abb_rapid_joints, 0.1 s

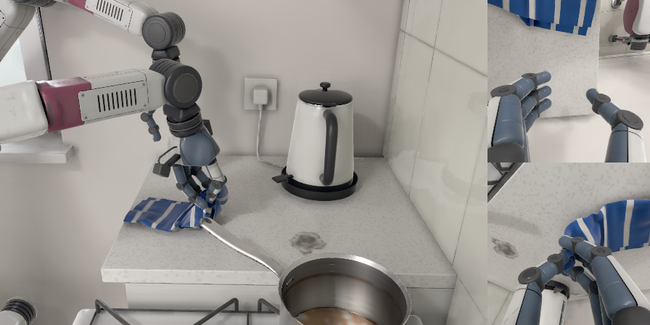R joints 128 7 70 52 117 75 68, 755 -29 994, 19 17 -97, -88 47 -8, 0, tips 0 -6 145, 23 -4 145, 0 11 149, -23 -5 145. L joints 160 4 16 77 -13 -68 5, 655 178 1032, 0 -1 -100, -98 18 0, 50, tips 0 35 145, 23 -33 146, 0 -33 147, -23 -33 146. Torso joints 120. Camera 843 -807 1416, -2 91 -41, 100 2 0
T_ROB_R: MoveAbsJ [127.8,7.1,70.1,51.5,116.8,75.0,68.4], vmax, fine, tool0;
T_ROB_R: g_MoveTo 0.0;
T_ROB_R: Set_thumb [0.0,-6.4,145.4];
T_ROB_R: Set_index [23.0,-4.3,144.6];
T_ROB_R: Set_middle [0.0,10.7,149.0];
T_ROB_R: Set_ring [-23.0,-4.8,144.8];
T_ROB_L: MoveAbsJ [160.3,3.9,16.2,76.6,-13.4,-68.3,5.4], vmax, fine, tool0;
T_ROB_L: g_MoveTo 50.2;
T_ROB_L: Set_thumb [0.0,34.9,144.7];
T_ROB_L: Set_index [23.0,-33.4,146.4];
T_ROB_L: Set_middle [0.0,-33.0,146.7];
T_ROB_L: Set_ring [-23.0,-33.0,146.4];
Set_torso [120.5];

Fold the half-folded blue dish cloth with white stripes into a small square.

T_ROB_R: MoveAbsJ [127.8,7.2,70.1,51.7,116.8,74.9,68.4], vmax, fine, tool0;
T_ROB_R: Set_thumb [0.0,4.2,140.4];
T_ROB_R: Set_index [23.0,-3.9,145.1];
T_ROB_R: Set_middle [0.0,-1.5,144.7];
T_ROB_R: Set_ring [-23.0,-5.2,144.5];
T_ROB_L: MoveAbsJ [159.9,2.4,17.0,76.8,-12.8,-67.5,6.6], vmax, fine, tool0;
T_ROB_L: g_MoveTo 43.6;
T_ROB_L: Set_thumb [0.0,30.9,144.7];
T_ROB_L: Set_index [23.0,-29.4,146.3];
T_ROB_L: Set_middle [0.0,-29.0,146.7];
T_ROB_L: Set_ring [-23.0,-29.0,146.3];
